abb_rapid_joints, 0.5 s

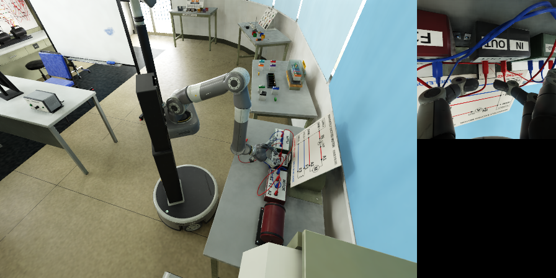R joints 32 55 -12 123 -6 -83 -50, 598 -329 102, 91 -20 -38, 25 96 10, 27, tips 0 -27 158, 30 124 158, 0 23 160, -30 124 157. Torso joints 813. Base. Camera -4 -1008 1062, 16 70 -70, 97 -25 -3
MoveAbsJ [32.3,54.7,-11.6,123.0,-6.4,-82.8,-49.7], vmax, fine, tool0;
g_MoveTo 27.4;
Set_thumb [0.0,-27.2,157.7];
Set_index [30.3,124.0,157.7];
Set_middle [0.0,23.5,160.1];
Set_ring [-30.3,124.3,156.9];
Set_torso [813.3];
Set_base [0.0,0.0,0.0];

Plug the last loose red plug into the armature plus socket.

MoveAbsJ [30.3,52.0,-14.0,124.7,-9.0,-78.3,-50.2], vmax, fine, tool0;
g_MoveTo 25.4;
Set_thumb [0.0,-25.7,157.4];
Set_index [30.3,125.3,156.4];
Set_middle [0.0,23.3,160.1];
Set_ring [-30.3,124.5,156.7];
Set_base [0.1,0.0,0.0];
